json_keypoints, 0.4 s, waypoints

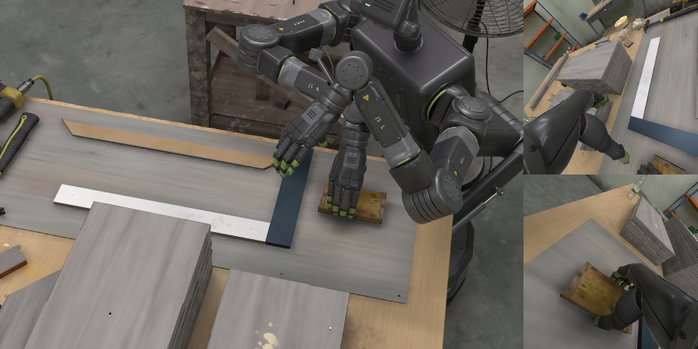R 390 192 830, 0 0 -100, 71 70 0, 74, tips 16 3 125, 21 92 126, 4 92 125, -12 92 122, -27 90 109. L 532 167 1045, 0 0 -100, -100 0 0, 96, tips 15 12 123, 21 -106 124, 4 -106 125, -13 -107 122, -28 -104 102. Camera 1246 1077 2299, -37 -54 -75, -84 54 2
{"right": {"points": [390.5, 192.5, 950.4, 356.5, 159.3, 830.5, 423.9, 225.3, 830.2], "thumb": [15.8, 2.8, 124.5], "index": [20.8, 91.8, 125.5], "middle": [4.5, 92.3, 125.1], "ring": [-12.3, 92.3, 121.6], "little": [-27.4, 89.7, 108.7]}, "left": {"points": [532.3, 166.6, 1165.2, 474.0, 166.5, 1045.3, 590.0, 166.6, 1045.0], "thumb": [15.0, 12.0, 123.1], "index": [21.1, -105.7, 124.2], "middle": [4.0, -106.2, 125.3], "ring": [-12.6, -106.9, 121.5], "little": [-28.1, -104.4, 102.2]}}

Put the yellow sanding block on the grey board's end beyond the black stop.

{"right": {"points": [391.2, 192.8, 944.4, 362.5, 164.8, 824.5, 419.3, 220.5, 824.3], "thumb": [17.0, 29.9, 122.5], "index": [20.3, 76.8, 125.6], "middle": [4.9, 85.2, 125.1], "ring": [-11.3, 88.1, 121.8]}, "left": {"points": [532.0, 166.5, 1165.3, 473.8, 166.5, 1045.3, 589.8, 166.6, 1045.2]}}
